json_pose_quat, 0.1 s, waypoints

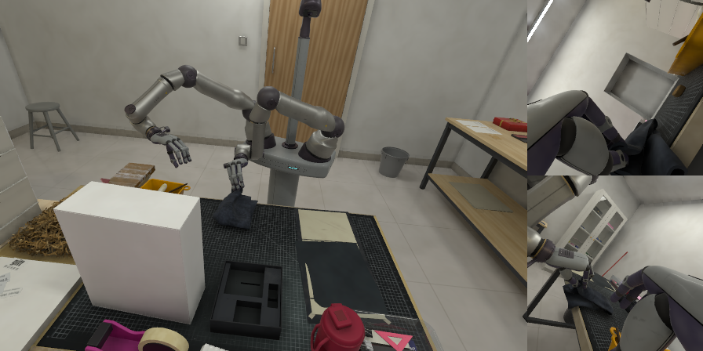R 501 -303 119, 12 55 -82, 18 80 57, 75, tips 17 5 137, 27 97 138, 5 97 138, -16 98 134. L 479 -57 61, 66 50 -56, -67 4 -74, 1, tips 16 -38 138, 23 -55 138, 6 -55 139, -12 -53 134. Camera 1281 368 654, -81 -31 -50, -40 91 7
{"right": {"position": [0.501, -0.303, 0.119], "rotation": [0.030, 0.105, 0.949, 0.294], "gripper": 0.075, "thumb": [0.017, 0.005, 0.137], "index": [0.027, 0.097, 0.138], "middle": [0.005, 0.097, 0.138], "ring": [-0.016, 0.098, 0.134]}, "left": {"position": [0.479, -0.057, 0.061], "rotation": [0.454, -0.683, 0.561, -0.110], "gripper": 0.001, "thumb": [0.016, -0.038, 0.138], "index": [0.023, -0.055, 0.138], "middle": [0.006, -0.055, 0.139], "ring": [-0.012, -0.053, 0.134]}}

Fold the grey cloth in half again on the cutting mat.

{"right": {"rotation": [0.031, 0.104, 0.950, 0.293], "gripper": 0.074, "thumb": [0.017, 0.005, 0.136], "index": [0.027, 0.096, 0.138]}, "left": {"position": [0.502, -0.033, 0.112], "rotation": [0.447, -0.623, 0.639, -0.065], "gripper": 0.000, "thumb": [0.018, -0.058, 0.131], "index": [0.022, -0.045, 0.133], "middle": [0.005, -0.048, 0.136], "ring": [-0.012, -0.054, 0.134]}}
